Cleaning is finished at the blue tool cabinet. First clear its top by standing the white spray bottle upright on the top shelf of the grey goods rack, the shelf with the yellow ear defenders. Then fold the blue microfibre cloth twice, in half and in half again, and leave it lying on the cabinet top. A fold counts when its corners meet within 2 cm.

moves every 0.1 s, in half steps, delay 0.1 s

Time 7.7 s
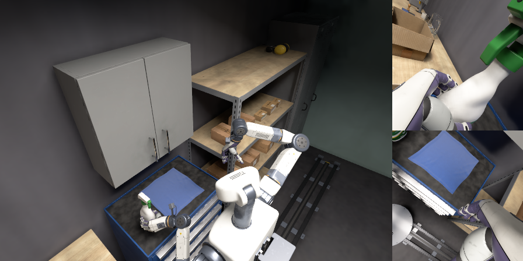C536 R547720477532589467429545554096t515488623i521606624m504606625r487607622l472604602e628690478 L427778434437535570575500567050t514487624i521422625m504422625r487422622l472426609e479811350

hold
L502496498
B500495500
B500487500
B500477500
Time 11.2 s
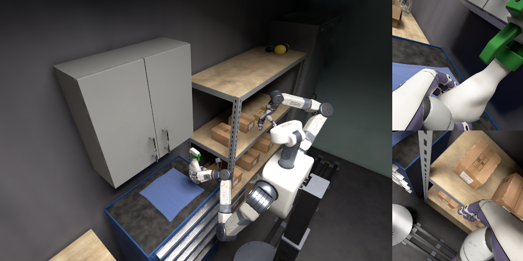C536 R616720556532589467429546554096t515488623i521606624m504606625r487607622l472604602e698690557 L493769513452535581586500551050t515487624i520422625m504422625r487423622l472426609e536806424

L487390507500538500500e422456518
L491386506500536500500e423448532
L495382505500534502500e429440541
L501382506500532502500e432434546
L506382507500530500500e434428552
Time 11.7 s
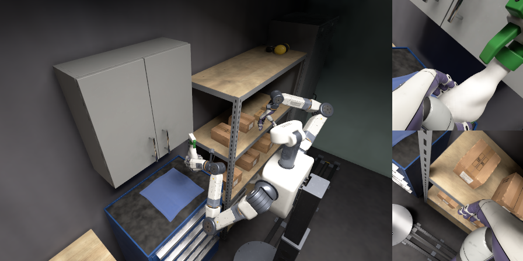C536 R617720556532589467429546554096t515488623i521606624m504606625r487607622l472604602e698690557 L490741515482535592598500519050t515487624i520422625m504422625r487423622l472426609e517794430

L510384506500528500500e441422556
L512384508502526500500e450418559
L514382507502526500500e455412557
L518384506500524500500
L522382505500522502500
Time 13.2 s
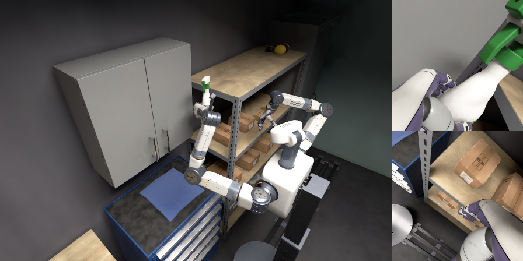C536 R617720556532589467429546554096t515488623i521606624m504606625r487607622l472604602e698690557 L513655526540534585590499457050t515487624i520422625m504422625r487423622l472426609e496718458

L558412540502510502500e528404496
L562416548502508500500e532404487
L563422553502506500500e541404491
L563430562e556418512
L565440569e569432534
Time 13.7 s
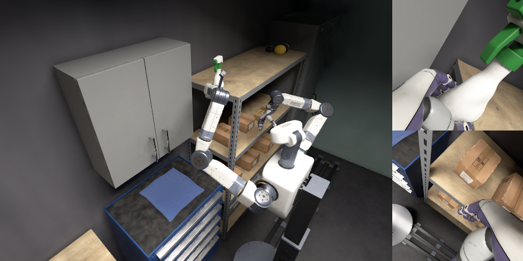C536 R617720556532589467429546554096t515488623i521606624m504606625r487607622l472604602e698690557 L529633538548535580586500449050t515487624i521422626m504422625r487423622l471427609e505692458

L569452577e575444542
L568464583e579452542
L569474587e578452529
L566488585t503463490r500505499l501501500e574454518
L561496580e571460515
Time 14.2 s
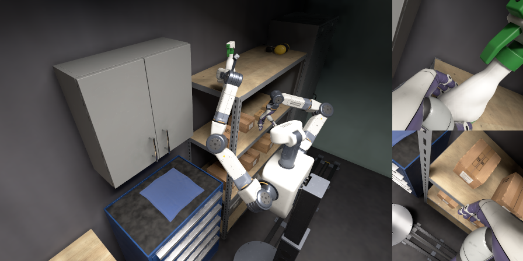C536 R617720556532589467429546554096t515488623i521606624m504606625r487607622l472604602e698690557 L548622562549535580586500448050t515487624i521422626m504422625r487423622l471427609e529674468

L549508563e554476512
L535516545e533488509
L519522529500500498500e511498502
L508524517e494502493
L503528503e480500486
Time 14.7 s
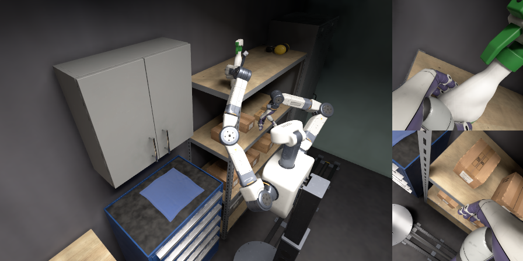C536 R617720556532589467429545554096t515488623i521606624m504606625r487607622l472604602e698690557 L559625575549535580586500448050t514487624i521422626m504422625r487423622l472426609e537670470

L502528498e473502481
L501516496e483502487
L500504498e495500495
Le502500498
L500500500
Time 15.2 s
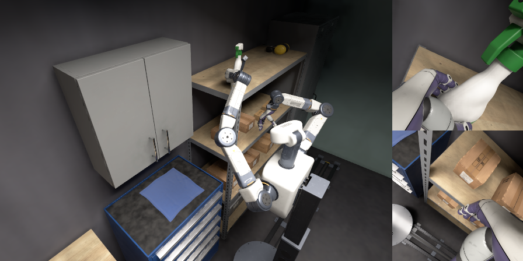C536 R617720556532589467429545554096t515488623i521606624m504606625r487607622l472604602e698690557 L559630576549534580586500448050t514487624i521422626m504422625r487423622l472426609e533670468

hold
L500502500t502481498i500510499m500507499r500503500l500501500
Lt499500500i500501500m500501500r500500501l500499500
L502500500t500502500i500498500m500498500r500498500l500498500e503494495
L502500502t500503500i500496500m500496500r500496500l500496500e503494495
Lt500509500i500490500m500490500r500489499l500487500e502498498
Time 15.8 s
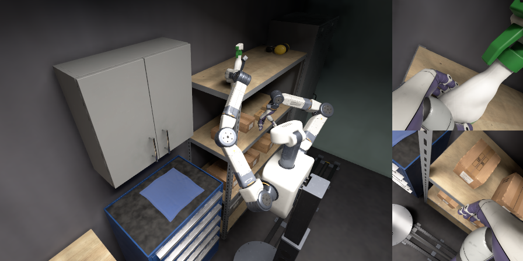C536 R617720556532589467429545554096t515488623i521606624m504606625r487607622l472604602e698690557 L559631576549534580586500448054t514490625i521421626m504421626r487422622l473425609e533670467

Lt500514499i500483499m500483499r500485500l500483498
Lt500510499i500489499m500489499
Lt501503500
hold
hold
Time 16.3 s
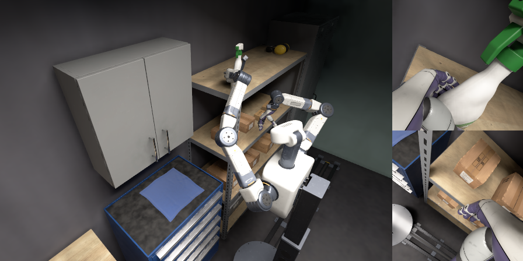C536 R617720556532589467429545554096t515488623i521606624m504606625r487607622l472604602e698690557 L560631576549534580586499448081t515501624i521406625m504406625r487406622l473407607e533670467

Lt500499500
hold
L502498500e504492491
Le506488488
L493494487e495488479
L483492469e478490468
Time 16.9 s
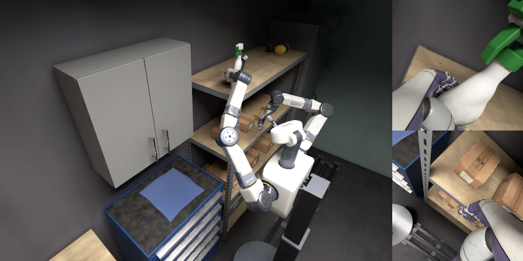C536 R617720556532589467429545554096t515488623i521606624m504606625r487607622l472604602e698690557 L560630576549535580586499448080t515501624i521406625m504406625r487406622l473407607e534668466

L468488448e463494455
L456486432e453498447
L458486434
L467488446
L480494468
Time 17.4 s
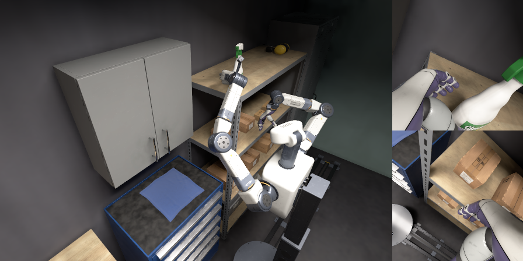C536 R617720555532589467429545554096t515488623i521606624m504606625r487607622l472604602e698690557 L551627561549534581586499449080t515501624i521406625m504406625r487406622l473407607e525667454

L493498487
hold
hold
hold
hold
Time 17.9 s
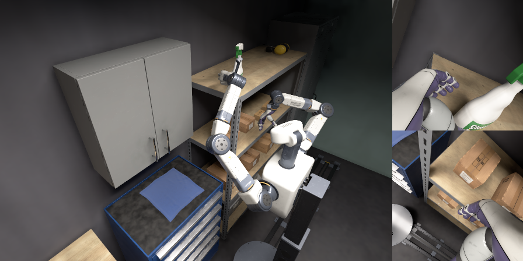C536 R617720556532589467429545554096t515488623i521606624m504606625r487607622l472604602e698690557 L549627559549535580586499448080t515501624i521406625m504406625r487406622l473407607e522667451

hold
hold
L500498500
hold
hold
hold
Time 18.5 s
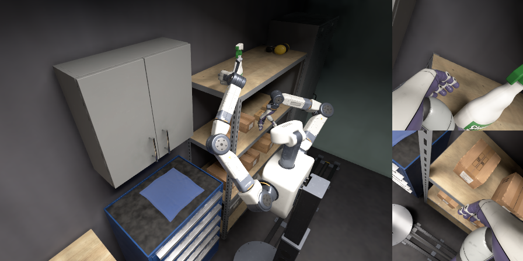C536 R617720556532589467429545554096t515488623i521606624m504606625r487607622l472604602e698690557 L549626559549534580586499448080t515501624i521406625m504406625r487406622l473407607e522667451

B500503500
B500511500
B500521500
L492500492 B500532500
B500542500
B500550500
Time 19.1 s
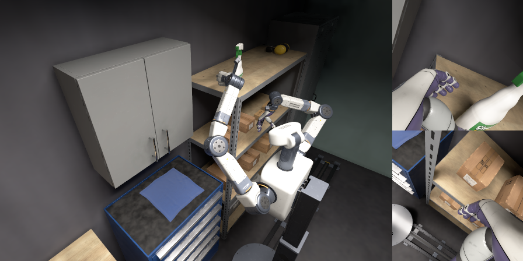C536 R612720551531589466429545554096t515488623i521606624m504606625r487607622l472604602e693690551 L545626554549535580586500448080t515501624i521406625m504406625r487406622l473407607e517667445

B500557500
B501562500
B501564500
L496500499 B500565500
B500565500
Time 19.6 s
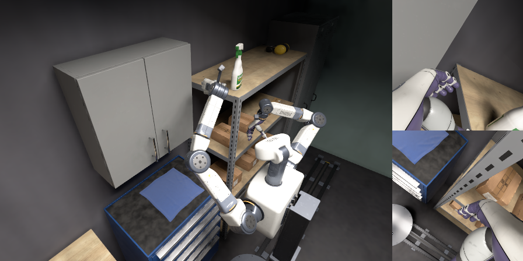C536 R588720523532589467429545554096t515488623i521606624m504606625r487607622l472604602e667690522 L520626526549535580586499448080t515501624i521406625m504406625r487406622l473407607e490667416

B500562500
B500557500
B500551500
B500544500
B501535500
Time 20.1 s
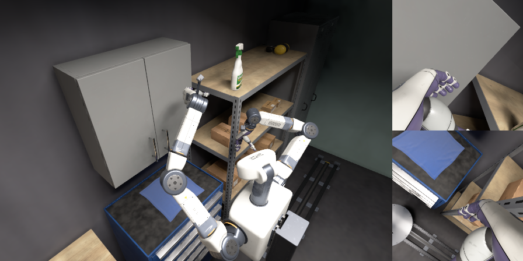C536 R568719500532589467429545554096t515488623i521606624m504606625r487607622l472604602e650690502 L499626503549534580586499448080t515501624i521406625m504406625r487406622l473407607e473667397

B501524500
B499514500
hold
hold
hold
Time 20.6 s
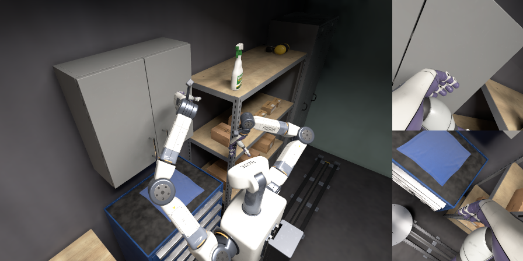C536 R560719491532589467429545554096t515488623i521606624m504606625r487607622l472604602e642690494 L492626494549534580586499448080t515501624i521406625m504406625r487406622l473407607e466667388

hold
hold
hold
hold
hold
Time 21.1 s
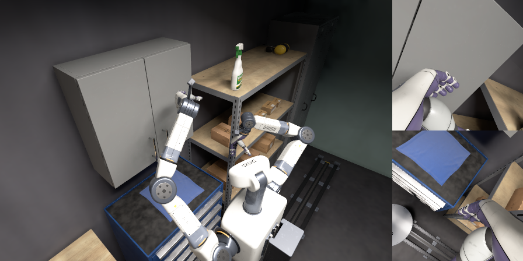C536 R560720492532589467429545554096t515488623i521606624m504606625r487607622l472604602e642690494 L492626495549534580586499448080t515501624i521406625m504406625r487406622l473407607e466667388

hold
hold
R499514513501498504500t500503501i500497501m500496500r500497500l500498501 L491526488496504501500t500496500i500506500m500504500r500503500l500504501
R498530527502496510500t500512501i500488501m500488500r500488500l500491505 L481554471493508504500t500487500i500514500m500513500r500511500l500511502
R495544540505496513500m500488500r500488500 L475578461489510507500i500514500r500511500
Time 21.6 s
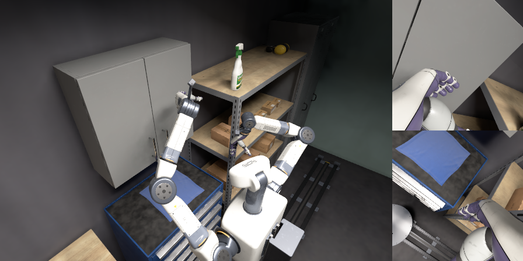C536 R560721493531589467428544554096t515488623i521605624m504605625r487606622l472604603e642691494 L492628494549536579585499447078t515500624i521407625m504407625r487406622l473408608e464668387

R490554547506496517500t500512500i500489500m500488500r500489500l501493503 L472592459485512507500t500488500i500506500m500512500r500511500l500507501
R484562549506494517500t500511500i500489500m500488500r500488500l501489503 L472600457483512508500t500496500i500505500m500505500r500505500l500504500e440546452
R478564548508494519500t500513500i500488500m500488500r500488500l500488502 L471602455484512510500t500497500m500503500r500504500e445546449
R471562543510496518500t500512500i500489500m500489500r500488500l499490500 L473600455484512512500i500502500
R463560537510496518500t500505500i500499500m500499500r500495500l499497499 L471596455486512511500t500489499i499506500m500503500
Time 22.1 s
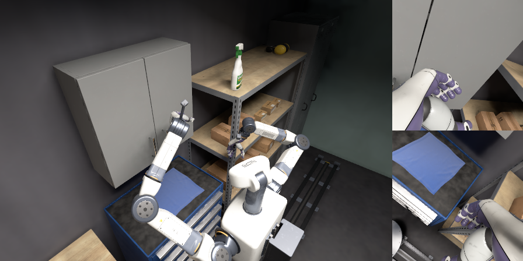C536 R557735505518594473420531552061t515509625i521584626m504584625r488585622l473585610e644713503 L485653483554548570580498440048t515485624i521422625m504422625r487420622l473420609e448680375

R459560536510496516500t501515498i500494499m500496499r500497500l500499499 L470598458486512511500t500497500i500502500m500501500
R457560534510496516500t500501500i500497500m500498500 L470598460484510512500t500501500i500499500
R456562532510496518500t501512498i500490499m500493499 L471600461484510512500e471544453
R458562530510498518500t500495500i500501500m500499500r500499500 L473600463485510514500
R458562530512500518500 L474602465485510514500
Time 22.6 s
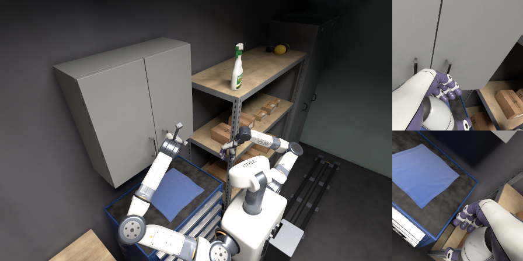C536 R545751515504598481415513551040t515521624i521575625m504577625r488579622l473580609e641732507 L478679471554562557574498433044t515482624i521423625m504423625r487421622l473420609e437694363

R455560529512500516500t499493501 L471602470486510511500t500501500
R453562529512500516500 L467606473486510511500
R451562529511500514500 L466606477486508511500e488542464
R451562529511502514500 L467606481486508511500
R451560529511502514500 L466604485486508511500
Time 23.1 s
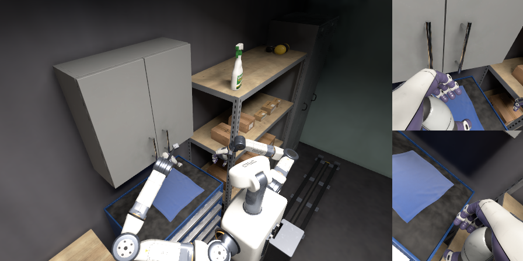C536 R531770524489599492414495551046t515516624i521578625m504577625r488578622l473580609e637747507 L469710462550575543568497427045t515483624i521423625m504423625r487421622l473420609e432709351

R449560530511504512500 L463606492486506511500
R448556532510506508500 L461604499486504511500
R443554531508506506500 L456606504486504511500e495534495
R440550532507506505500 L453604511489502513500e496530501
R436546533505506503500 L453600519490500512500e496530509
